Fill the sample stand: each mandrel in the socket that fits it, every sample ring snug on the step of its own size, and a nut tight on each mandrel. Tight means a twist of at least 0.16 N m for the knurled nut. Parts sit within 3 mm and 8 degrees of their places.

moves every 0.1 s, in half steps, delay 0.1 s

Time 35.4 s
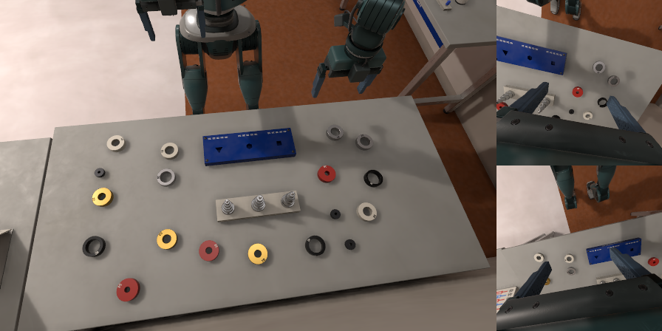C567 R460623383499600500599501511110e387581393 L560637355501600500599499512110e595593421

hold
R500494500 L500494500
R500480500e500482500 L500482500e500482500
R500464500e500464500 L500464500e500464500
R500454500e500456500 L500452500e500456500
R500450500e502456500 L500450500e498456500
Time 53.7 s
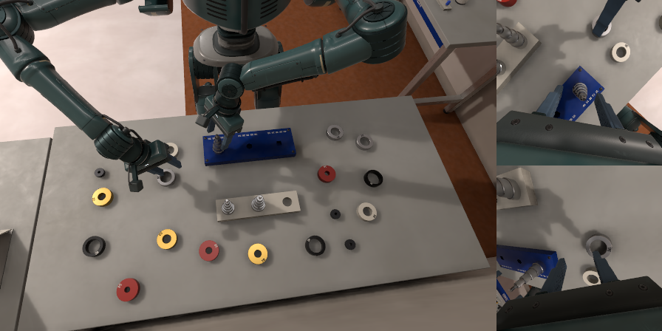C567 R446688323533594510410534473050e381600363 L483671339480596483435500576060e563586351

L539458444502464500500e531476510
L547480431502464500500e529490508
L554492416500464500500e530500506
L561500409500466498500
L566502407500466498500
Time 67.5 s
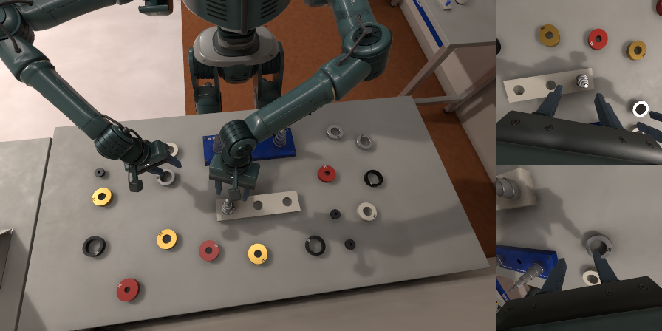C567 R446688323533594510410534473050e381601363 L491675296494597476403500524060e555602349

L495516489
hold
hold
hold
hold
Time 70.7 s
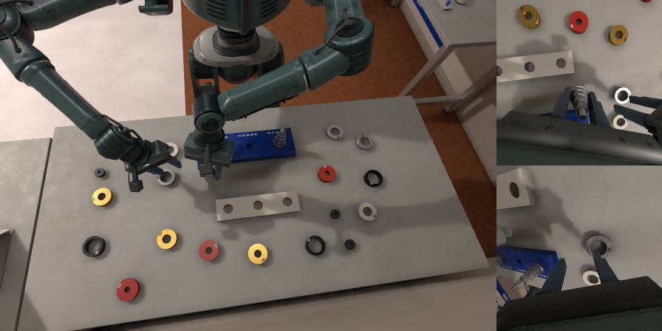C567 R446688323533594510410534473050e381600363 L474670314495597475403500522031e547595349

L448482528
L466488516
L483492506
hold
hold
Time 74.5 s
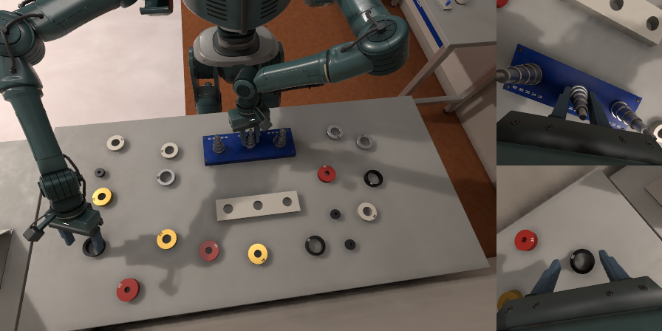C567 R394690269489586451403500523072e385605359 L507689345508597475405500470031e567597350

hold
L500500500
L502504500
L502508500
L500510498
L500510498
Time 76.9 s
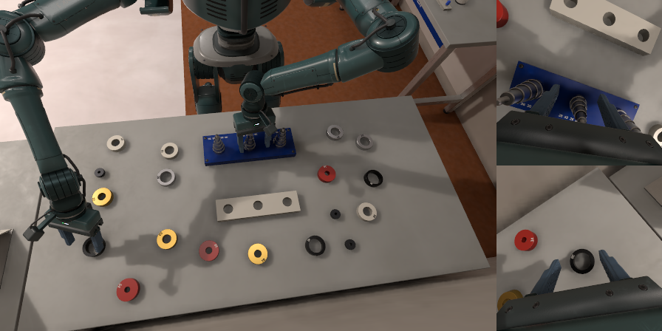C567 R394690269489586451403500523072e385605359 L512686335506595470403499477072e574594352

L551500411494510499500e537488512
L551500411492510499500e535494512
L553500414492510499500e533500512
L553500412490510499500e531500512
L553502412490510499500e527514509
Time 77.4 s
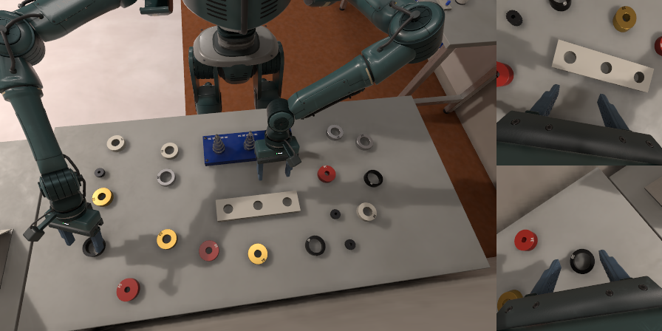C567 R394690269489586451403500523072e385605359 L527686311504593463401499486072e583593355

L551500411490510499500e531530510
L551500411492510499500
L553502412492512499500
L553502412492512499500
L553502412492510499500
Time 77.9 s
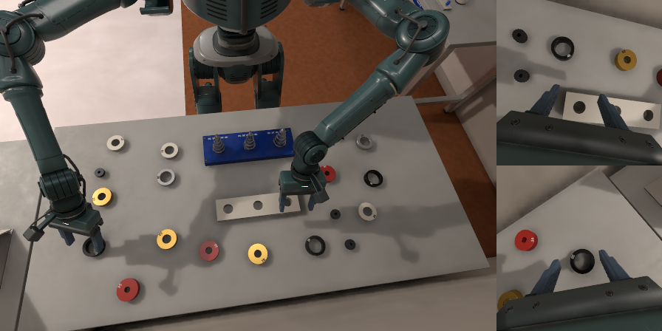C567 R394690269489586451403500523072e385605359 L541686287500590456400499497072e588599356

L551502413492508499500
L546506419492508499500
L541512430492508499500
L528518453494508499500
L513518475496506500500
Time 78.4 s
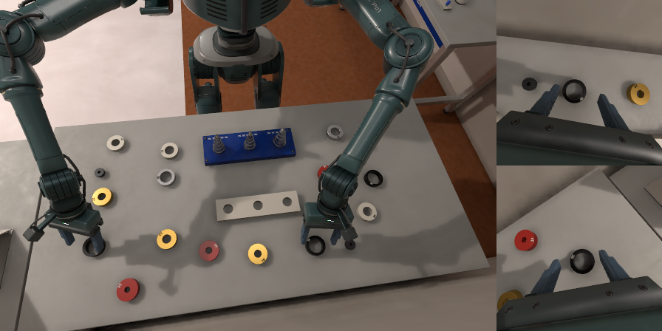C567 R394690269489586451403500523072e385605359 L553689267497587451400500505072e585608355

L503508490
L500502498
hold
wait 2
L498512502
L498526504
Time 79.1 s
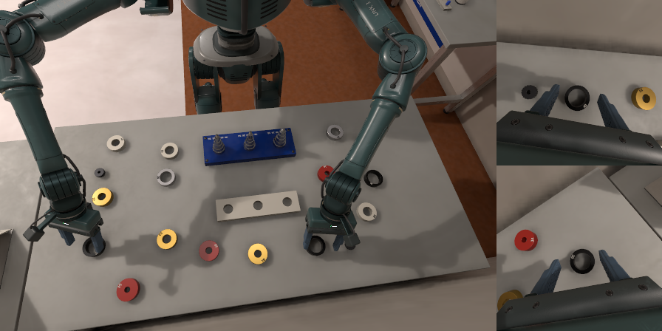C567 R394690269489586451403500523072e385605359 L553690266497587450400500506072e584610355

L500538504
L502542502
L500538502
L500528500
L500514500
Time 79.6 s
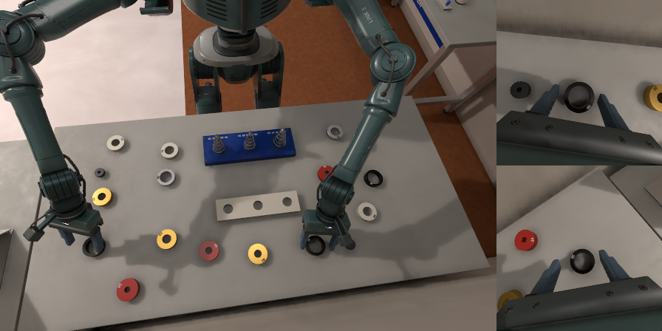C567 R394690269489586451403500523072e385605359 L553700266497587450400500506072e582617355

hold
hold
L500504500500500500472
hold
hold
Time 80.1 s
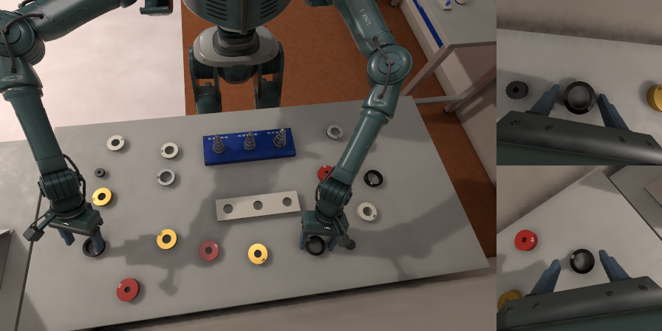C567 R394690269489586451403500523072e385605359 L554701266498586450400501506064e582617355

hold
hold
L496504502
hold
hold
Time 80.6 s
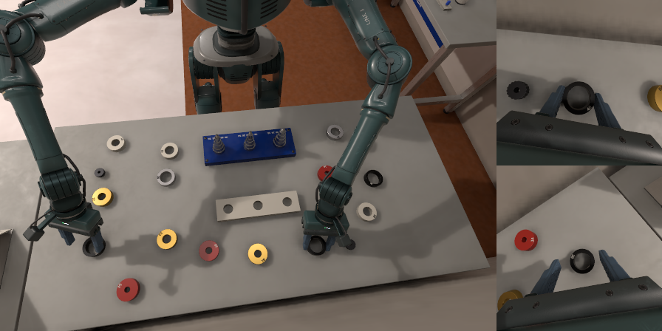C567 R394690269489586451403500523072e385605359 L553701266498586450400501506054e582617355

L494486503
L487466510e512462499
L475450527e520446500
L452450551e522440505
L438458565e516446504
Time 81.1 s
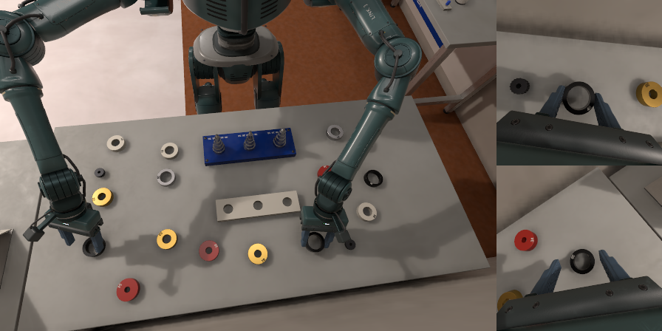C567 R394691269489586451403500523072e385605359 L549693271497586450400500506054e585607355

L433464571e504454500
L431470572e498462500
L431470572e496472500
L429472572e488476497
L429472572e481478494
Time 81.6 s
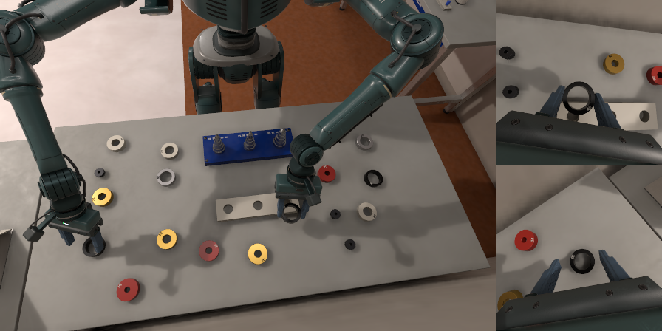C567 R394691269489586451403500523072e385605359 L530684290497586450400500506054e585597355

L429470572e479478493
L431470572e475478493
L431472572e465482490
L431472572e463482490
L431472572e455484489
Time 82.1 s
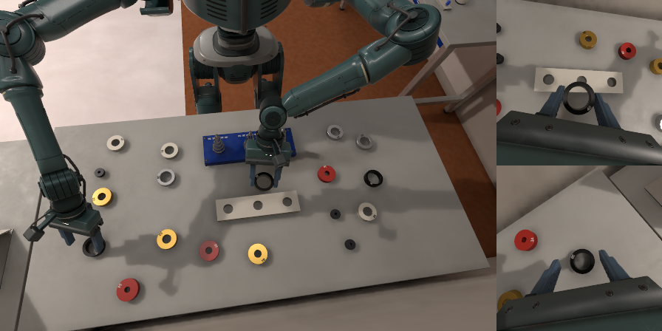C567 R394690269489586451403500523072e385605359 L511676311497586450400500506054e576592353

L431472570e447484490
L431474570e445486489
L431474572e439490491
L431474572e432490494
L433480569e434494496
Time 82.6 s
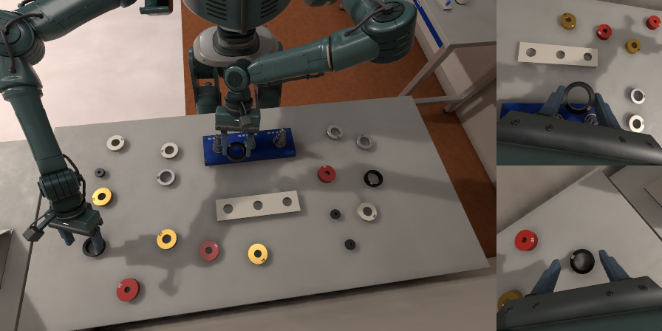C567 R394690269489586451403500523072e385605359 L494670329497586450400500506054e564589350

L447500556e442504497
L463524540
L480548520
L493564507
L500570502
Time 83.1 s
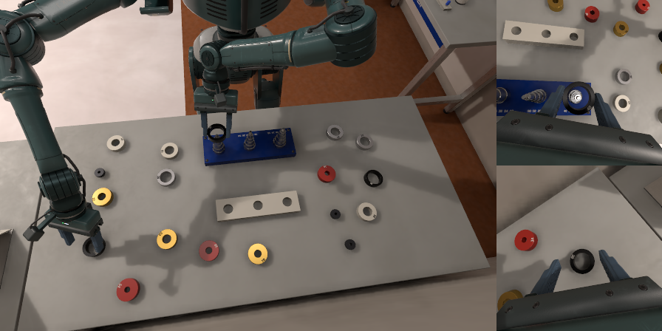C567 R394690269489586451403500523072e385605359 L481675342497586450400500506054e548595349

L500570500
L500558500e490532499
L500542500502500500500e490522499
L500522500
hold
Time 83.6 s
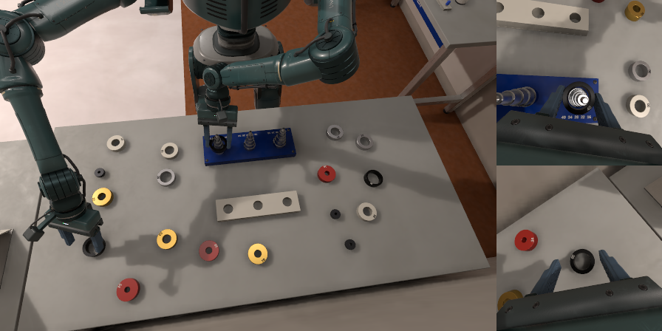C567 R394690269489586451403500523072e385605359 L481689342497587450400500506054e545603349

hold
hold
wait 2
L500500502
L500504502
L500508502
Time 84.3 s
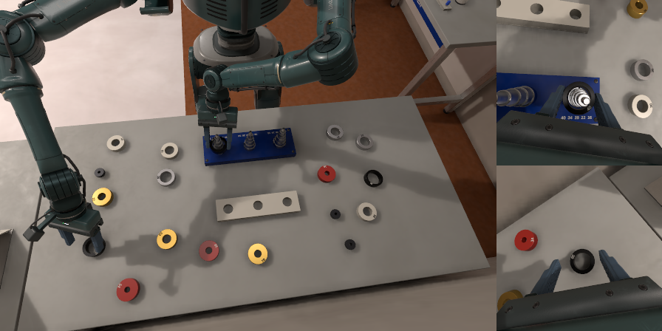C567 R394690269489586451403500523072e385605359 L481690342497587450400500506054e545604349

L500510500
L500510500
L500510500
L500512500e504520500
L500512500e506526501
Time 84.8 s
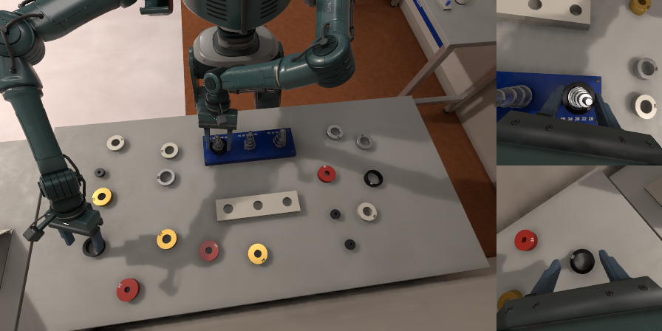C567 R394690269489586451403500523072e385605359 L481693342497587450400500506054e545607349

L502510500e508524501
L500510500e508522501
L500510500e504512500
L500508500
hold
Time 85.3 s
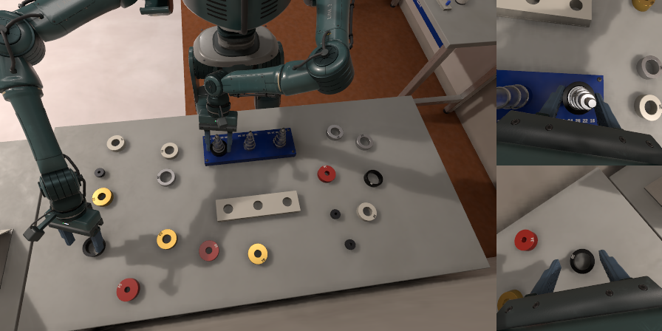C567 R394690269489586451403500523072e385605359 L481695342497586450400500506054e546611349

hold
L500500500500500500500
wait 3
R500512500 L500500500500500500517
R498526500
R496540500
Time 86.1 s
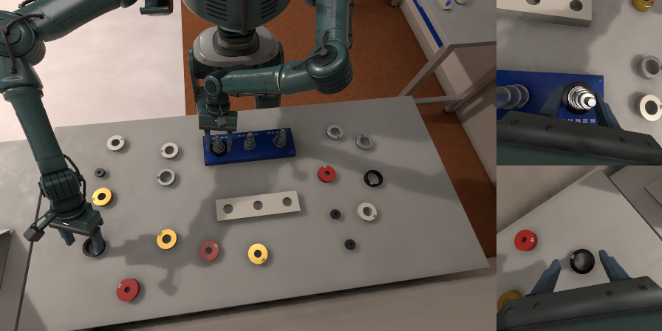C567 R394692269489586451403500523072e386606358 L481695342497586450400500506062e546611349

R496544500 L500498500
R498538502 L500486500
R500526502500500500472 L500470500502500502500
R500514500 L500446500
L502426498500500500500
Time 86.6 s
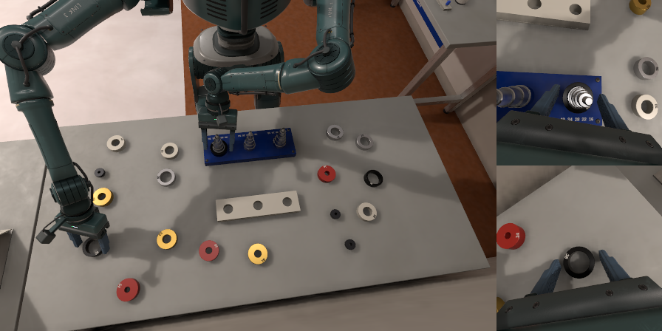C567 R394702269489586451403500523066e388611356 L481691342497587450400500506071e548607349

L500420498
L500424500e510446501
L500442500e510458501
L500462498
L500480498
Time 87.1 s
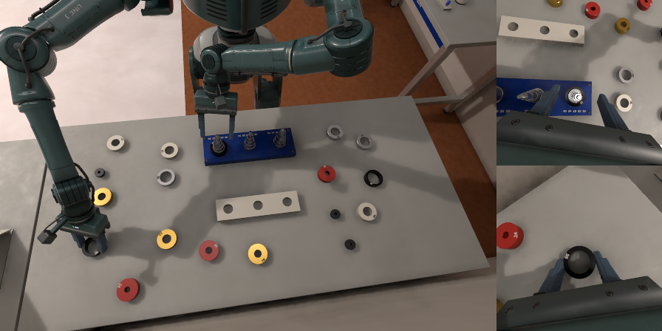C567 R394702269489586451403500523054e388611356 L481672342497587450400500506071e551596349

hold
hold
hold
R506480503500498500500 L517500494
R515462510500496500500 L540498487500498500500
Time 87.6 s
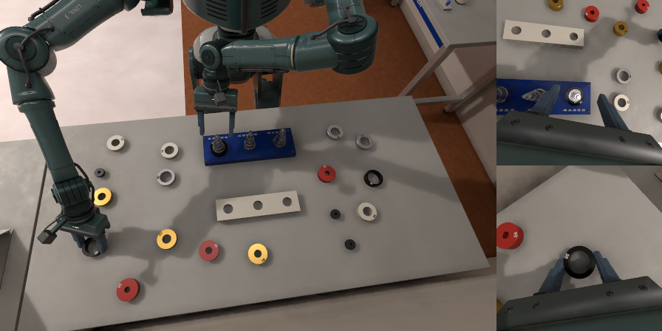C567 R394700269489586451402500522054e388610357 L483670342497587450400500506071e553595349

R539454529500494500500 L565494480500494500500
R565456546500492500500e470482529 L582494474500492500500
R578462556500492502500e473486525 L592494471500490500500e591480513
R585470561500494500500 L598494470500490500500e592480521
R589476561502494500500 L600496470498490500500e593484527
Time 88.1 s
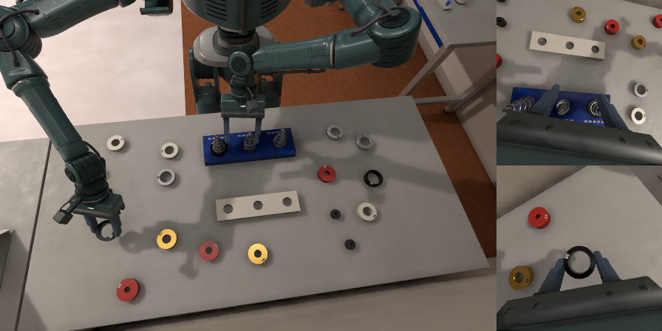C567 R411689281492586450401500516054e381604363 L505668334501587450400500498071e574591352

R587478563502492500500 L598498472500490500500e588486535
R587478563500492500500 L598498472500490500500
R587478563500492500500 L600500472500488498500
R589478561502492500500e514492482 L600502474500488498500
R589480563502492500500e521492476 L600506476500488500500
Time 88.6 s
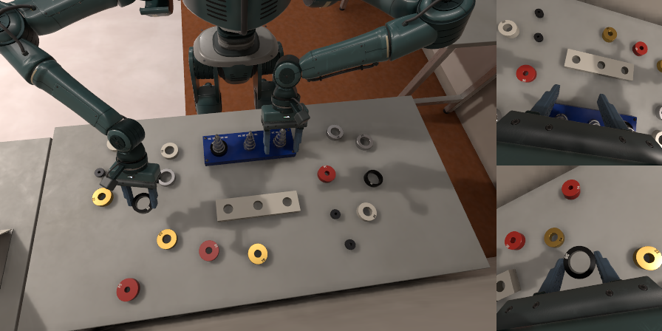C567 R436683298495586450400499509054e382603362 L533668326506587451401500488071e598589364

R587478563500492500500e524496471 L602506476500488500500
R587478563500492500500e532496468 L601508478500486500500
R587478561502492498500e543496461 L601512480498486500500
R587478561502494500500e548500455 L601516482498486500500
R587478563502494500500e560500453 L603520484500484500500e551532561
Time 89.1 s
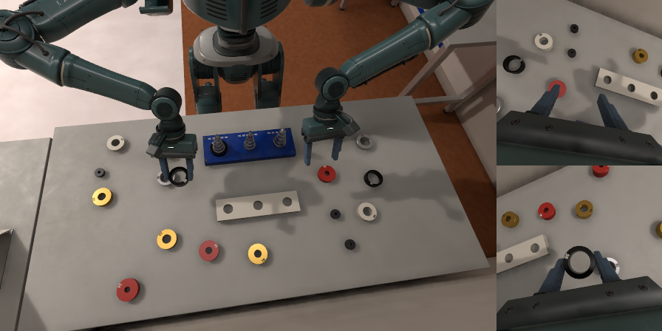C567 R460677315499586450400499502054e392602353 L561671320511586451403499476071e615591380

R589480563500492500500e568498450 L602524488500484498500e542534555
R589478563500492500500e578498451 L599532494500484498500e538534555
R587478563502492500500e586500454 L597534496500486500500e532536554
R587478563502492500500e595500461 L599534496500488500500e526524549
R587480563500492500500e603504464 L597536496498490500500
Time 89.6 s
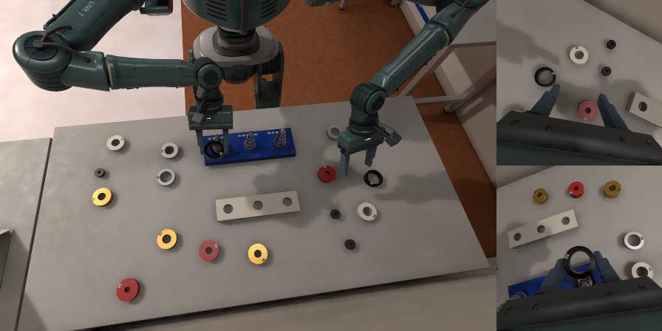C567 R485671332502587450400499495054e414602340 L589680318518587454407500463071e625600395

R587480563500492500500e608504471 L591538497498490500500
R583486560502494500500e607504479 L583538500500490500500
R569504549500494500500 L559534499500492498500
R548526534 L532528500500494498500
R526542517500498498500 L512516499
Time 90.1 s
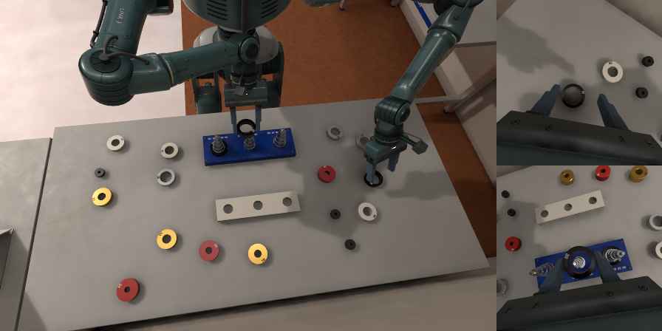C567 R505670346505586450401499489054e440606335 L608689318522587455410500456071e628603400

R507552505
R500558502
R500556500e502520500 Le503512506
R500544500e504522502
R500532500
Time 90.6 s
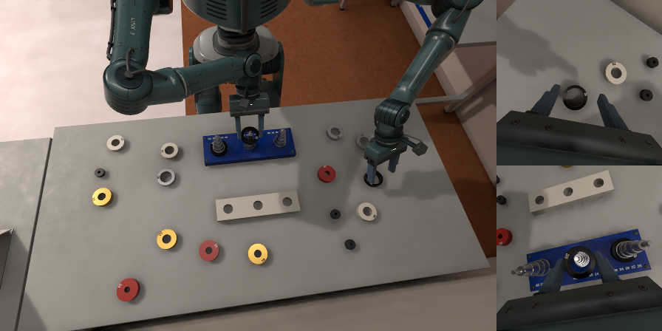C567 R506684347505586450401500489054e443614336 L608690318522587455410500455071e628605401

R498516500
R500504500
L500500500
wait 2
R500500498
R499500492
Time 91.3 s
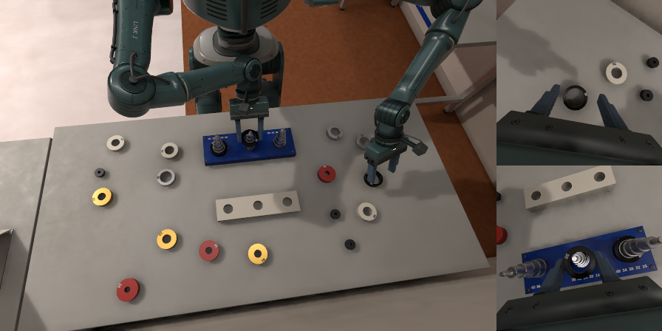C567 R506687347505586450401500488054e443615336 L608690318522586455410500455071e628605401

R499504492
R500508496
R500510500
R500508500
R500508500
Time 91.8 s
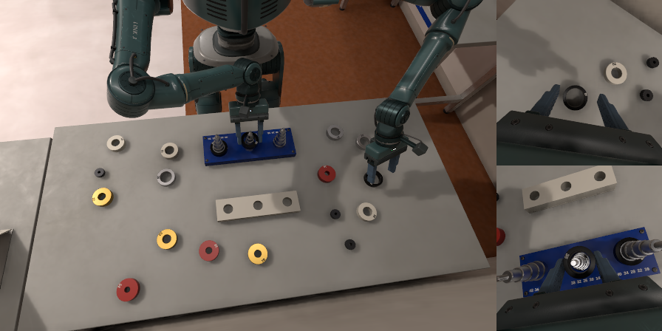C567 R505688346505586450401500489054e442616336 L608690318522586455410500455071e628605401

R500510500
R500512500
R500510500
R500510500
R500510500
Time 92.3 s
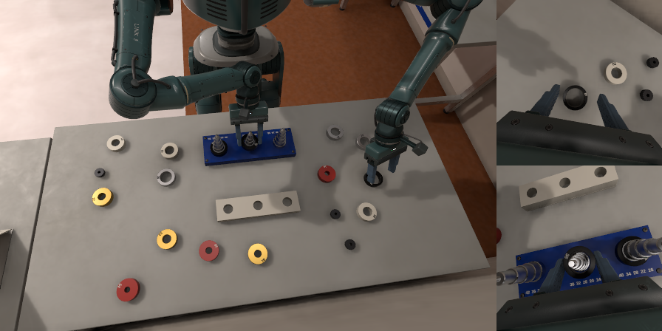C567 R505691346505586450401499489054e443618337 L608690318522586455410500455071e628605401

R502510500
R500510502
R500510502
R500510500
R500510500
